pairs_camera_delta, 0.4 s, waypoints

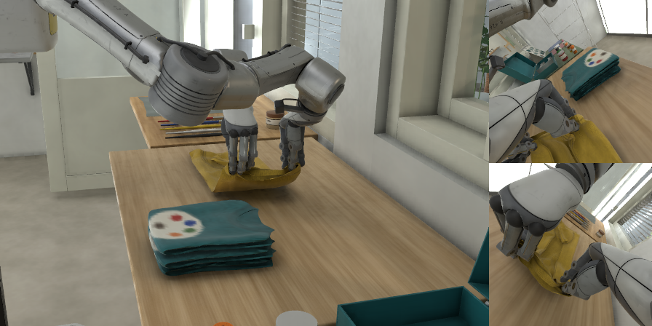R 103 0 1339, -2 94 35, -27 -34 90, 0, tips 17 40 135, 28 53 135, 6 56 136, -11 51 131. L -19 9 1309, 1 96 29, -27 -28 92, 0, tips 16 -39 136, 24 -53 135, 7 -55 137, -11 -51 132. Base. Camera 532, 1 -94 -33

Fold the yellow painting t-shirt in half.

R: position x=-2 y=-11 z=+1 rotation rx=-0.3 ry=+0.1 rz=-0.3 thumb thumb_x=+3 thumb_y=+24 thumb_z=-10 index index_x=-6 index_y=-13 index_z=-5 middle middle_x=+0 middle_y=-7 middle_z=-4 ring ring_x=+0 ring_y=+1 ring_z=+0 | L: position x=-2 y=-10 z=+1 rotation rx=-0.4 ry=+0.0 rz=+0.0 thumb thumb_x=+3 thumb_y=-26 thumb_z=-10 index index_x=-2 index_y=+10 index_z=-4 middle middle_x=-1 middle_y=+10 middle_z=-5 ring ring_x=+0 ring_y=-1 ring_z=+0 | base forward=+0 left=+0 turn_left=+0.0
